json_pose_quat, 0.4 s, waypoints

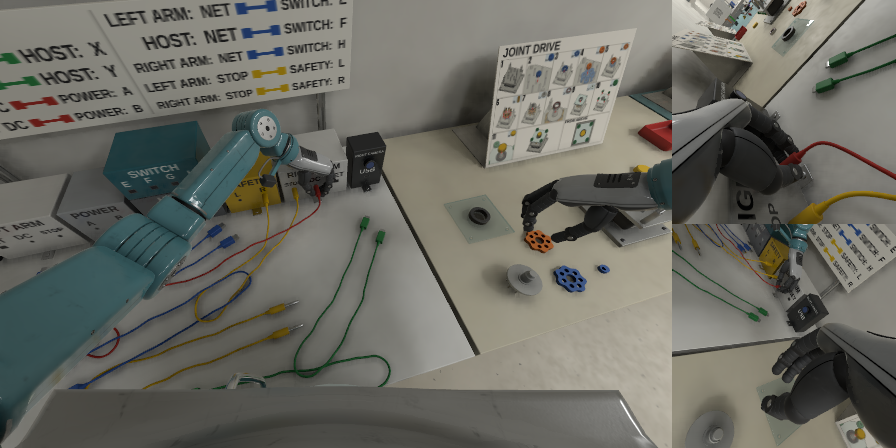R 375 -356 172, 0 0 -100, 64 77 0, 28, tips 16 26 125, 24 68 125, 6 69 125. L 572 46 48, 5 1 -100, -27 96 0, 8, tips 16 -34 124, 24 -57 125, 6 -57 125. Base. Head 0 55. Camera 125 0 547, 57 0 -82, 0 -100 0
{"right": {"position": [0.375, -0.356, 0.172], "rotation": [0.000, 0.341, 0.940, 0.000], "gripper": 0.028, "thumb": [0.016, 0.026, 0.125], "index": [0.024, 0.068, 0.125], "middle": [0.006, 0.069, 0.125]}, "left": {"position": [0.572, 0.046, 0.048], "rotation": [0.026, -0.135, 0.990, 0.004], "gripper": 0.008, "thumb": [0.016, -0.034, 0.124], "index": [0.024, -0.057, 0.125], "middle": [0.006, -0.057, 0.125]}, "base": [0.000, 0.000, 0.000], "head": [0.001, 0.965]}

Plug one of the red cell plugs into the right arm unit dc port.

{"right": {"thumb": [0.016, 0.025, 0.124], "middle": [0.007, 0.069, 0.125]}, "left": {"position": [0.578, 0.049, 0.051], "rotation": [0.026, -0.127, 0.992, 0.003], "gripper": 0.000, "thumb": [0.019, -0.065, 0.110], "index": [0.020, -0.040, 0.118], "middle": [0.005, -0.042, 0.117]}}
